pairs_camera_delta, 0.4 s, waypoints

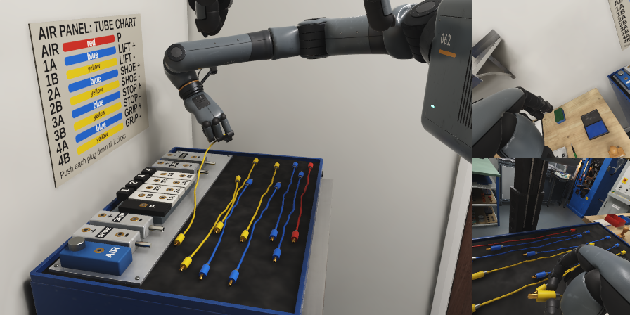R -36 -44 1123, 27 81 52, 44 37 -82, 1, tips 17 33 107, 25 57 108, 6 44 67, -13 42 60. L 42 -102 304, 0 94 35, 100 0 -1, 96, tips 17 13 122, 29 -106 123, 6 -107 125, -18 -107 121. Base. Camera 453, 0 -94 -35

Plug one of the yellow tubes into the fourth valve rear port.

R: position x=-41 y=-1 z=-27 rotation rx=-4.1 ry=+19.7 rz=+15.1 grip=-1 thumb thumb_x=+1 thumb_y=+7 thumb_z=-2 index index_x=+0 index_y=-5 index_z=-2 middle middle_x=+0 middle_y=+1 middle_z=-3 ring ring_x=+0 ring_y=+1 ring_z=-2 | L: position x=+0 y=+0 z=+0 | base forward=+0 left=+0 turn_left=+0.0
